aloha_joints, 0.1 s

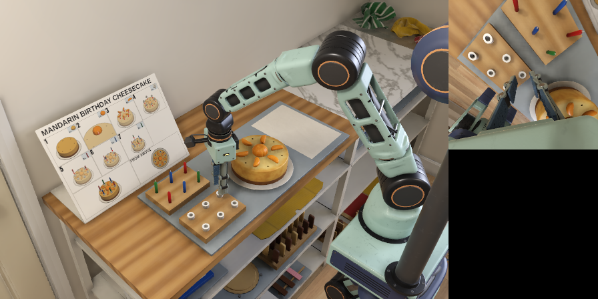R joints -37 29 -21 106 13 47 -54, 473 160 83, 0 -1 -100, 89 -45 0, 34. Torso joints 380. Base. Camera -165 855 1016, 51 -57 -65, -74 -67 1
[-0.649, 0.501, -0.373, 1.858, 0.230, 0.829, -0.946, 0.25, 0.380, 0.000, 0.000, 0.000]

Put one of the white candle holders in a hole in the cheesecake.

[-0.627, 0.539, -0.348, 1.873, 0.255, 0.775, -0.969, 0.25, 0.380, 0.000, 0.000, 0.000]
